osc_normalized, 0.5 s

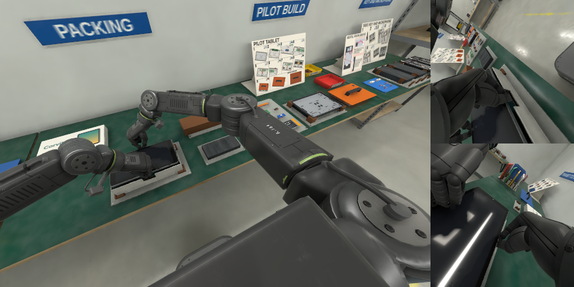R 568 82 69, -10 7 -99, 3 100 7, 0, tips 11 35 104, 14 44 106, 5 37 57, -8 34 51, -18 34 46. L 439 84 67, 15 6 -99, 3 100 6, 0, tips 17 -36 105, 15 -44 106, 6 -37 59, -8 -35 51, -18 -33 46. Base. Camera 124 -31 523, 57 -27 -77, -43 -91 0

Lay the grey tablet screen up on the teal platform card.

[0.000, 0.002, -0.070, 0.000, 0.000, 0.000, 1.00, 0.000, 0.000, 0.000, 0.000, 0.000, 0.000, 0.000, 0.000, 0.000, 0.000, 0.000, 0.000, 0.000, 0.000, 0.000, 0.000, -0.001, -0.069, 0.004, -0.001, 0.005, 1.00, 0.000, 0.000, 0.000, 0.000, 0.000, 0.000, 0.000, 0.000, 0.000, 0.000, 0.000, 0.000, 0.000, 0.000, 0.000, 0.000, 0.000, 0.000]
